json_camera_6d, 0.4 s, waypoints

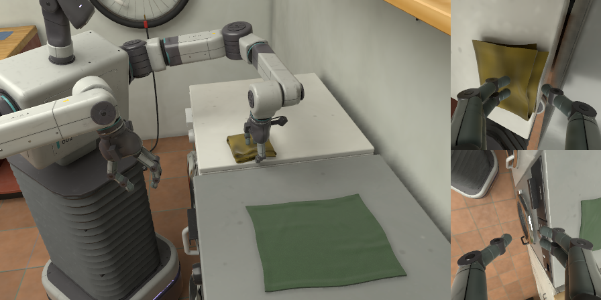R -198 77 926, 29 78 55, 96 -23 -18, 45, tips 0 -32 145, 12 31 147, -12 30 147. L 89 -1 1191, -4 57 82, 23 80 -55, 51, tips 0 35 145, 12 -33 147, -12 -33 147. Camera 1559, -5 -82 -57
{"right": {"position": [-0.198, 0.077, 0.926], "rotation": [0.008, -0.579, 0.815, 0.956, -0.234, -0.176], "gripper": 0.045, "thumb": [0.000, -0.032, 0.145], "index": [0.012, 0.031, 0.147], "middle": [-0.012, 0.030, 0.147]}, "left": {"position": [0.089, -0.001, 1.191], "rotation": [0.972, -0.169, 0.164, 0.232, 0.805, -0.546], "gripper": 0.051, "thumb": [0.000, 0.035, 0.145], "index": [0.012, -0.033, 0.147], "middle": [-0.012, -0.033, 0.147]}}

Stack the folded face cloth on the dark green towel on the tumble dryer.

{"right": {"position": [-0.198, 0.076, 0.926], "rotation": [0.008, -0.579, 0.816, 0.956, -0.234, -0.176], "gripper": 0.045, "thumb": [0.000, -0.032, 0.146], "index": [0.012, 0.031, 0.147], "middle": [-0.012, 0.030, 0.147]}, "left": {"position": [0.086, -0.002, 1.207], "rotation": [0.971, -0.169, 0.167, 0.234, 0.806, -0.544], "gripper": 0.050, "thumb": [0.000, 0.035, 0.145], "index": [0.012, -0.033, 0.147], "middle": [-0.012, -0.033, 0.147]}}
